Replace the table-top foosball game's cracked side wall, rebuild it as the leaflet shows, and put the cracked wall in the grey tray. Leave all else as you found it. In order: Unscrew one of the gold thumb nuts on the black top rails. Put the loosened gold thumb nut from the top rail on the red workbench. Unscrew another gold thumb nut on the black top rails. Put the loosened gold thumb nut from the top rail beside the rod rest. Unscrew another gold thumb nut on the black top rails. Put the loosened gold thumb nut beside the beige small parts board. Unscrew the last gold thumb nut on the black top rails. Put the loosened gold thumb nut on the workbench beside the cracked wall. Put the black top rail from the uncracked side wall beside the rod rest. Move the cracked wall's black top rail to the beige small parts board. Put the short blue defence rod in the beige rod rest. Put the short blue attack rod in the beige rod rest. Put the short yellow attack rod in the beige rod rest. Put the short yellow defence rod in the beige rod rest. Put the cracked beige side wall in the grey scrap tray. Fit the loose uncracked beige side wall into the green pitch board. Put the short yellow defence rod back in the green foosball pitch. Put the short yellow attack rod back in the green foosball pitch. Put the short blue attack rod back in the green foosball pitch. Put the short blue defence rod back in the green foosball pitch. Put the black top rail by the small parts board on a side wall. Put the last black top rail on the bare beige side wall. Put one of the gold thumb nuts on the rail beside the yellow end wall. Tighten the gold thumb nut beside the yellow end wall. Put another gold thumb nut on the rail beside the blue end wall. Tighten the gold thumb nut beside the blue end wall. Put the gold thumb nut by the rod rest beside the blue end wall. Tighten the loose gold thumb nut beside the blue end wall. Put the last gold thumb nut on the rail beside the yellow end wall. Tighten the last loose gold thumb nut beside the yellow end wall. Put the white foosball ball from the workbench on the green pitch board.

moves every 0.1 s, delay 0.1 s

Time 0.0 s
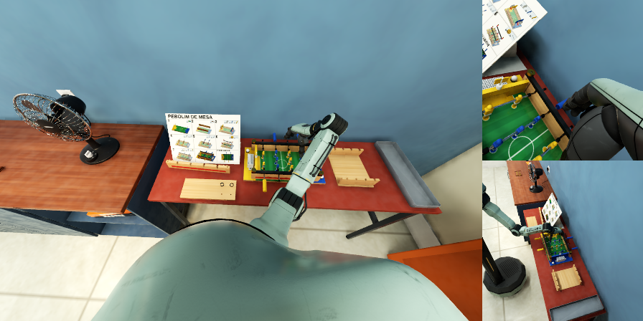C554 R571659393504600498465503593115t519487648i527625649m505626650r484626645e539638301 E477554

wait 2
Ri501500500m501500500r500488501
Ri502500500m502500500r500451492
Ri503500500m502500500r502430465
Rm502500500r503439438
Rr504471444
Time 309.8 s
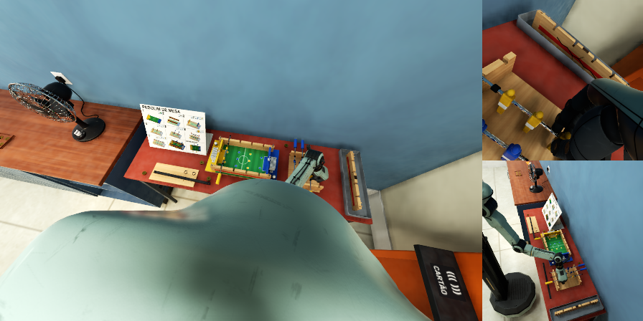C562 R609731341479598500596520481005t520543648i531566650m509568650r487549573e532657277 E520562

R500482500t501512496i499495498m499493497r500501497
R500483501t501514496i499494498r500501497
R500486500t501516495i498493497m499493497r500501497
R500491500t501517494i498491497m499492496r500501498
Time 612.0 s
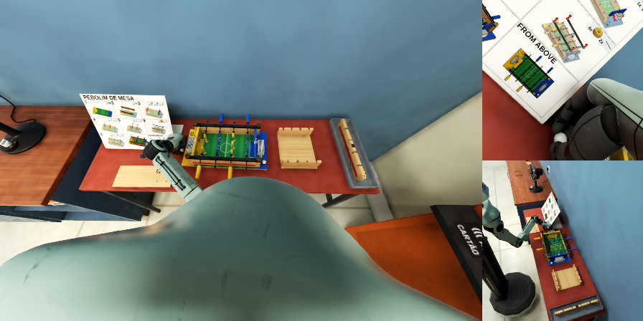C562 R417694371516599505501495600013t519539648i530569649m508574650r487549571e473657275 E510562

R502482499
R501488500
Rr500501498
hold
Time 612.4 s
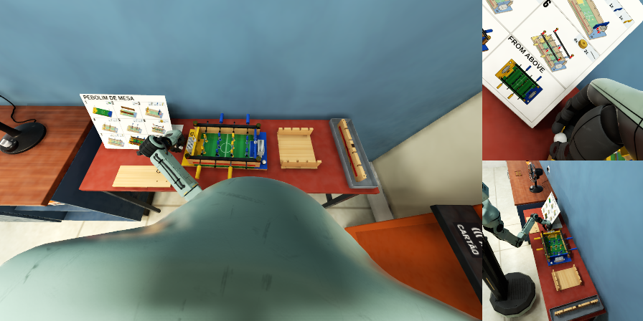C562 R417689371516599505501495600013t519539648i530568649m508573650r486551568e472657275 E510562

hold
R503494508498497500500
R505488516497493501500
R507486522496491501500
R507486523495490501500t501509498i499496499m500495498r500501500
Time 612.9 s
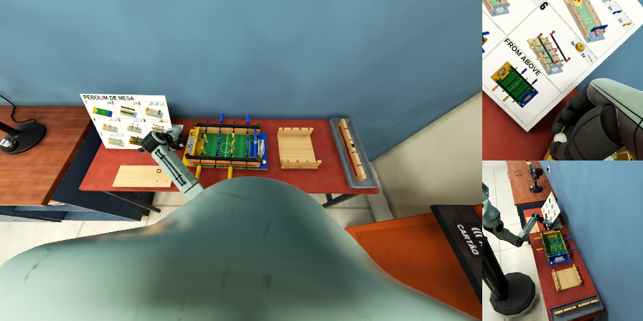C562 R419686376515599503494498600013t519539648i530568649m508573650r486551567e472655280 E510562

R507489520496488502500t501510498i499495499m500494498
R507492516498486502500t501511497
R508495514499484502500
R509496515500482502500
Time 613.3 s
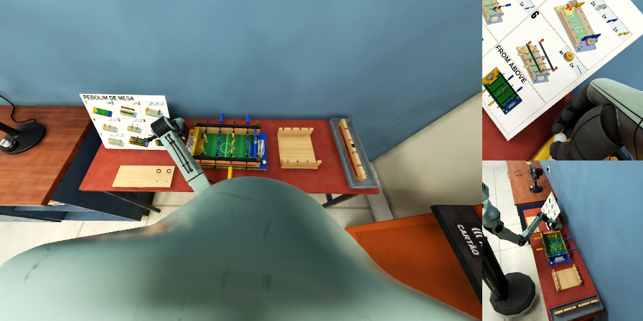C562 R421682384513599500474503597012t519539648i530568650m508573650r486552567e475653287 E510562

R510497516500482502500i499495498
R510497517499482502500
R510497518499482502500
R510497517499482502500
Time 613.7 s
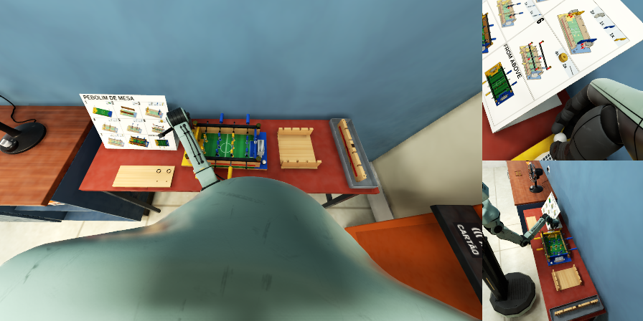C562 R424681392511599503448503585012t519540648i530568650m508573650r486552567e479651293 E510562

R509497515499482502500
R507500514500482501500
R503505512502484498500
R499510510504487495500
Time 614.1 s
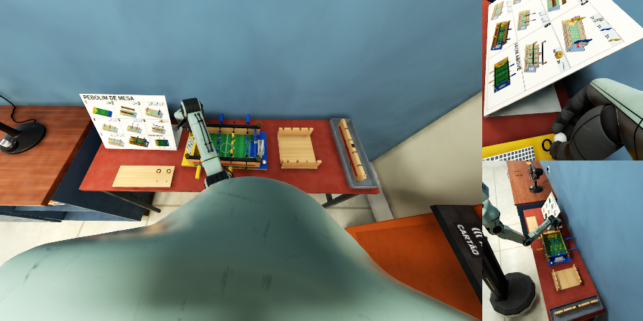C562 R427680399509599505427503568012t519540648i530568650m508573650r486552567e481647301 E510562

R495514506506489494500
R493515503506490493500
R494512502505492494500
R496508501504495496500
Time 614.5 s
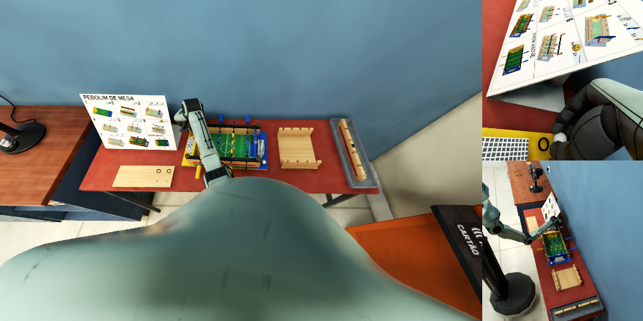C562 R424686402517597515417506555012t519540648i530568650m508573650r486552567e479645302 E510562

R498505500502497499500t500506498i500497499m500496498
hold
hold
hold
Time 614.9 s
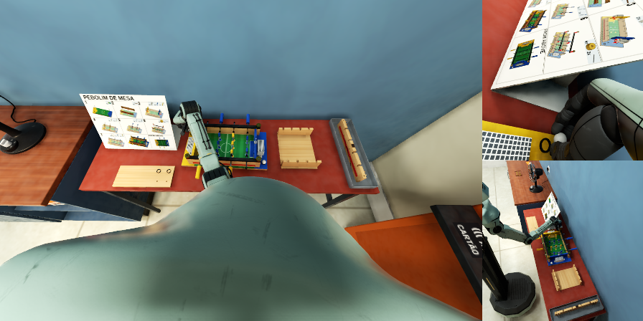C562 R423688402518597518415507551013t519539648i531568650m508573650r486552567e478646301 E510562

R502505499
R503510497
R504510497
R503508497
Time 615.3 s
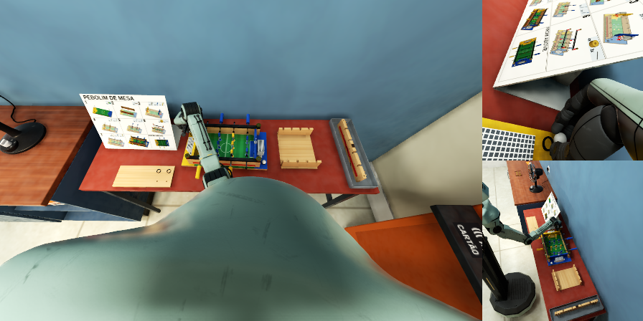C562 R424690401518597518415506552013t519539648i531568650m508573650r486552567e479646301 E510562

R502507497
R500506498t500505499i499498499m500497499
Rt500502500i500499500m500499500
Rt500499500i500501500m500501500
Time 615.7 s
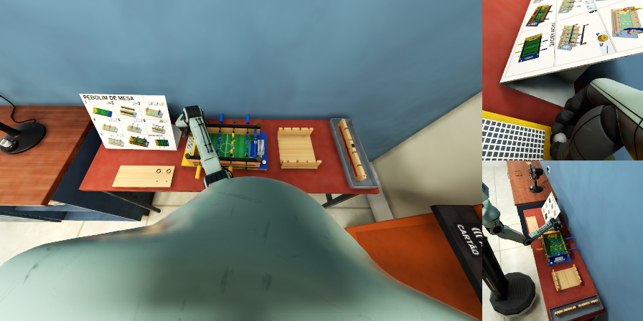C562 R425693401518597518415506552013t519538648i531567649m508573650r486552567e480648299 E510562

hold
Ri500502500
Rt501500500i500503501m500501500
Rt501497500i500505501m500504500
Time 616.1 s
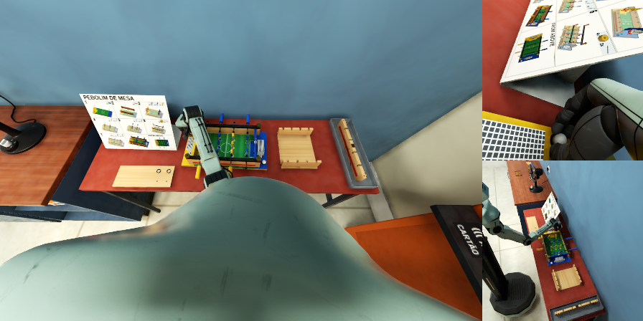C562 R425693400518597518415506552015t519537648i531568649m508574650r486552567e480648299 E510562

Rt501494500i501511501m500507500r500498503
R500501500i501515501m500505500r500497507
Rt500498500i500515501m500502500r500497508
Rt500501500i500508500r500498507
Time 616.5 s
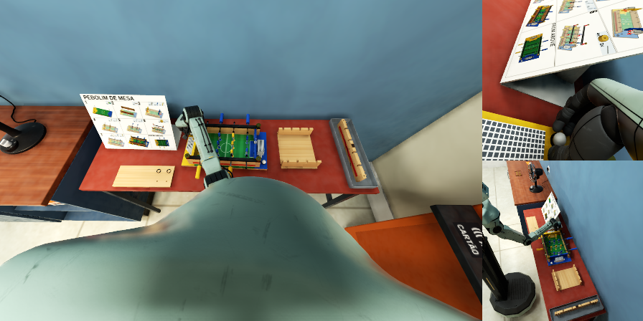C562 R425693400518597518415506552029t520531649i531579650m508580650r487549572e480648299 E510562

Ri500499500r500500505
Ri500496500r500500504
hold
hold
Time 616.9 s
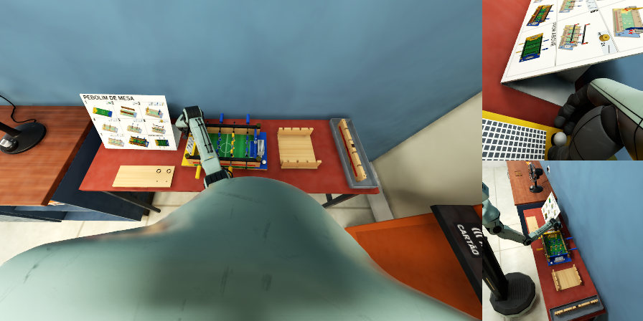C562 R425693400518597518415506552029t520533649i531581650m508580650r487549579e480648299 E510562

hold
R500497501
R499493502
R499490503
R499489503
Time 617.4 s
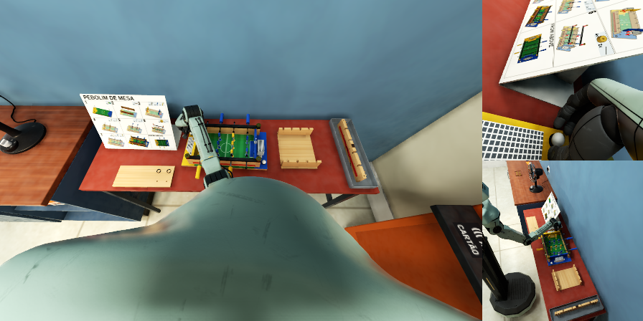C562 R424691401518597518415506552028t520533649i531580650m508580650r487548580e479647300 E510562

R500489503
R500489503
R500493503
hold
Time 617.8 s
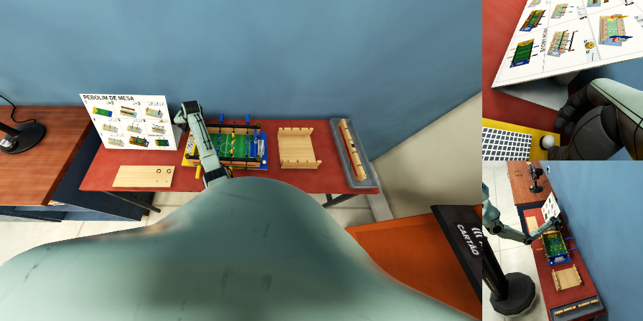C562 R424687402518597518415506552028t520533649i531580650m508580650r487548580e479646302 E510562

R500500500
hold
R500498499500501500500
R502490498498503502500
R505480497496504504500
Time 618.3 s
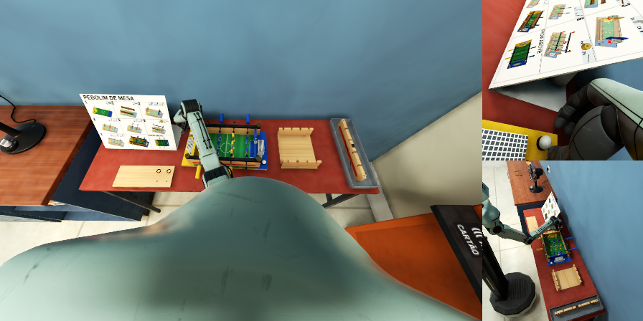C562 R424686402518597517415506553028t520533649i531580650m508580650r487548580e479646302 E510562

R507473497495506505500
R508470495495507505500t500497500i500502500m500502500
R510470490495507505500t500494500i500506500m500506500
R511473484495506505500t500491500i500509500m500509500
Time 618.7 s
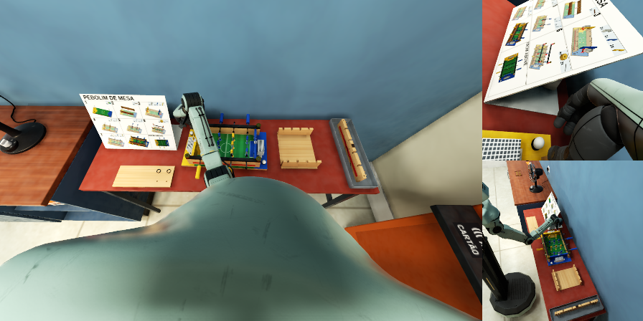C562 R427676401512599510419504559029t520532649i531580650m508580650r487548580e480645303 E510562

R513475473496505503500t500489500i500511500m500510500
R514476463497505502500t500489500i500511500m500511500
R515478457497506502500t500488500i500511500m500511500
R515479455497505501500t500489500i500511500m500511500
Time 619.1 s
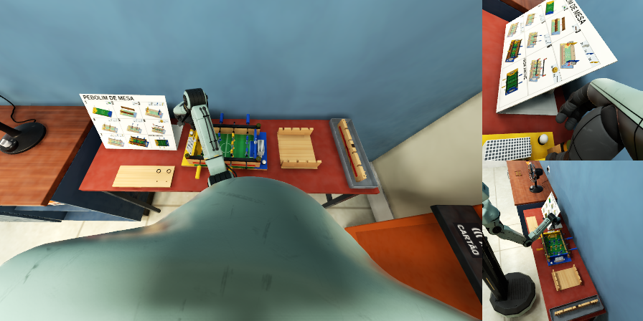C562 R434663387506600504425502566056t520519649i531594650m508594650r487548580e485651295 E510562

R516480456497505501500t500488500i500511500m500511500
R516482459497505501500t500491500i500508500m500509500
R512487468i500505500
R508491478498502500500
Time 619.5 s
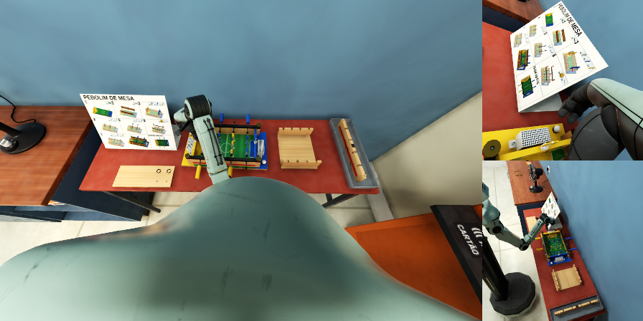C562 R441654368504600502431502572082t519506649i531606650m509607650r487548580e488656286 E510562

R504496489
hold
hold
hold
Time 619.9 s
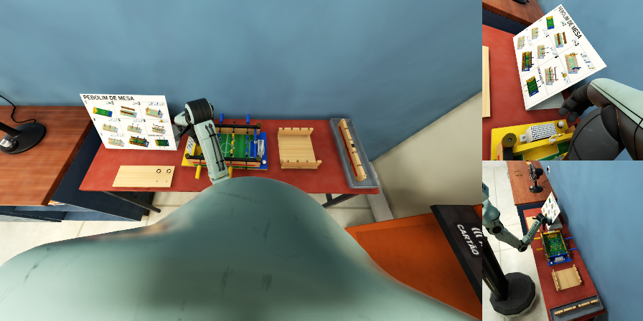C562 R442653364504600501431502573084t519505649i531608650m509608650r487548580e488657285 E510562

R500499500
R500495500e500495501
R500489500e500488500
R500482500e500482500
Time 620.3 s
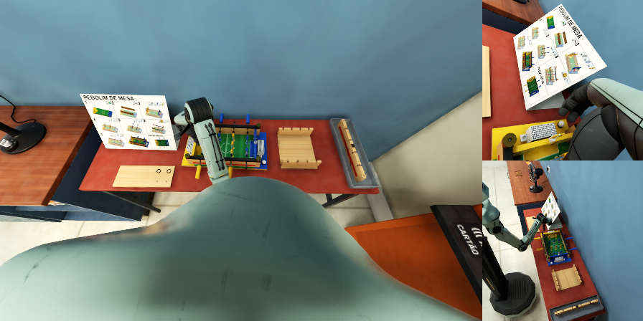C562 R442652364504600500431503573084t519505649i531608650m509608650r487548580e488656286 E510562

R500476500e499478503
R500474500e499478504
R500478500e500479502
R500480500e500480500
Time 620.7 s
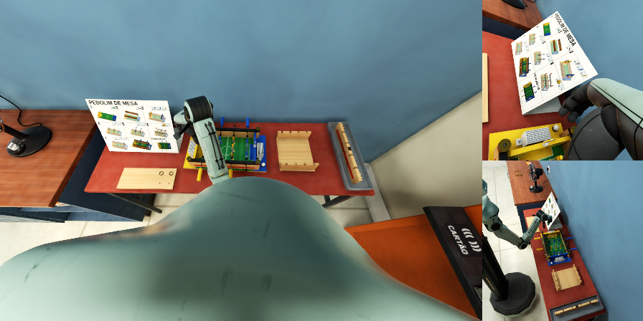C562 R442651364504600500431503573084t519505649i531608650m509608650r487548580e487655287 E510562

R500480500e500480500
R500480500e500480500
R500481500e500480499
R500483500e501481498
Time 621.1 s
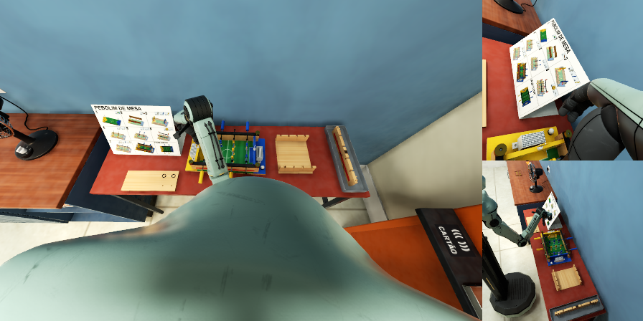C562 R442651364504600500431503573084t519505649i531608650m509608650r487548580e487655287 E510562

R500488500e502483496
hold
hold
hold
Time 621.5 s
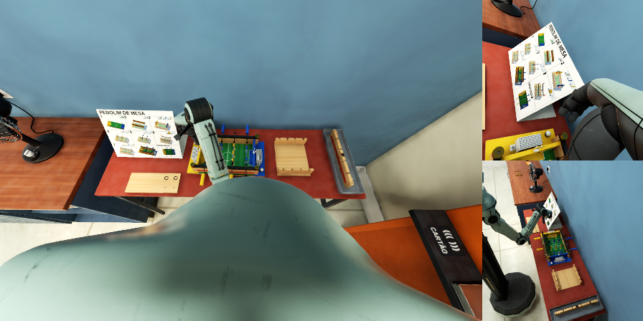C562 R442653364504600500431503573084t519505649i531608650m509608650r487548580e488657286 E510562

hold
hold
hold
hold
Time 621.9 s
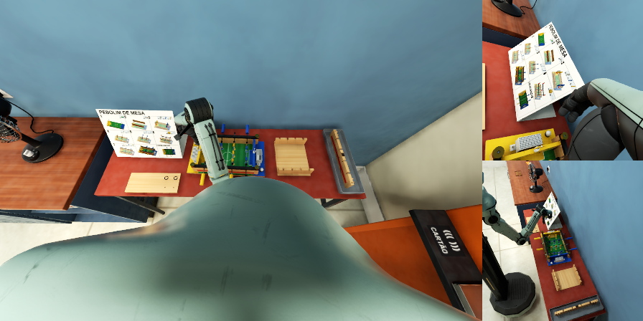C562 R442653364504600500431503573084t519505649i531608650m509608650r487548580e488657286 E510562

hold
hold
hold
hold
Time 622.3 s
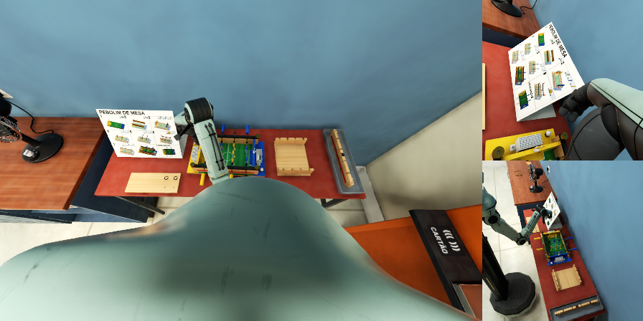C562 R442653364504600500431503573084t519505649i531608650m509608650r487548580e488657286 E510562

hold
hold
hold
hold
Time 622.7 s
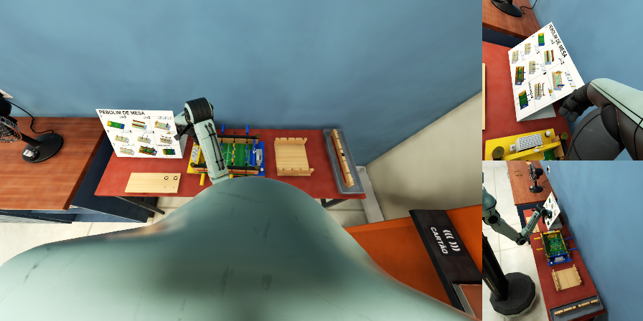C562 R442653364504600500431503573084t519505649i531608650m509608650r487548580e488657286 E510562

done
